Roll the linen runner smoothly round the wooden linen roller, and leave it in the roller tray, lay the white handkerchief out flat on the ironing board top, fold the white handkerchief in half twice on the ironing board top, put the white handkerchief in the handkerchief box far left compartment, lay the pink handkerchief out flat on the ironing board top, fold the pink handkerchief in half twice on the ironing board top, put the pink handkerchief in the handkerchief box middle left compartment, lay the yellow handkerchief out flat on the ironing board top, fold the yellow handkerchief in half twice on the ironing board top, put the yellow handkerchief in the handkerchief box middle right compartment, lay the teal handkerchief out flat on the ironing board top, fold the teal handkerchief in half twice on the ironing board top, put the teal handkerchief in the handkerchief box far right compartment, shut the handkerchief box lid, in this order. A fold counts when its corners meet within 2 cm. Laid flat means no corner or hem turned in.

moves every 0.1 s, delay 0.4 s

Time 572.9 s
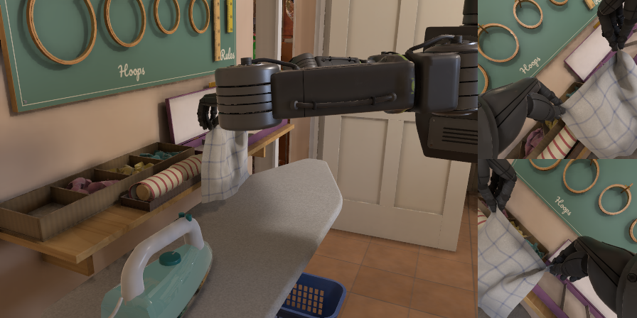C517 R502554542458590509412457522000t513539605i518544606m505540606r490538603l477540592e608529570 L481555504471591530565542436000t515461604i518456606m503465603r489462602l477460592e503521400

hold
hold
hold
hold
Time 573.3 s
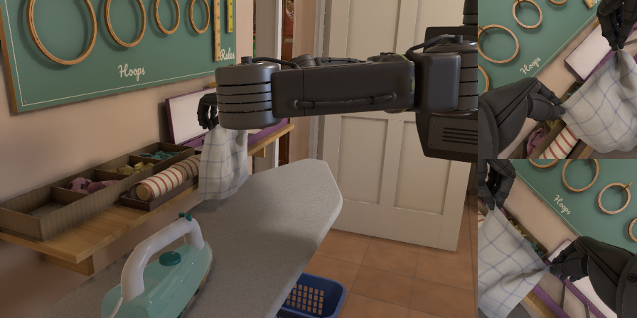C517 R502555542458590510413457523000t513539605i518544606m505540606r490538603l477540592e607529569 L481555504470591529565542436000t515461604i518456606m503465603r489462602l477460592e503521400

hold
hold
hold
hold
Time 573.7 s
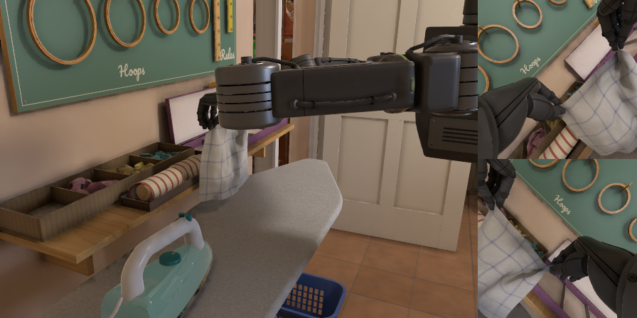C517 R502555542458590510413457523000t513539605i518544606m505540606r490538603l477540592e607529569 L481555504470591529565542436000t515461604i518456606m503465603r489462602l477460592e503521400

hold
R501511500501500499500 L500510500
R500521499 L500520501
R500530499501500498500 L500528501
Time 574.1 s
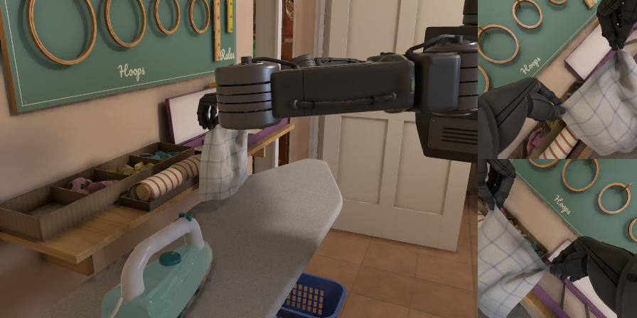C517 R502555542458590510413457523000t513539605i518544606m505540606r490538603l477540592e607529569 L481555504470591529565542436000t515461604i518456606m503465603r489462602l477460592e503521400

R500532499 L500531501501500500500
R502531498501500499500 L502530500
R505529497 L505529499
R508526496 L508526496
R511524494e505510499 L512524493
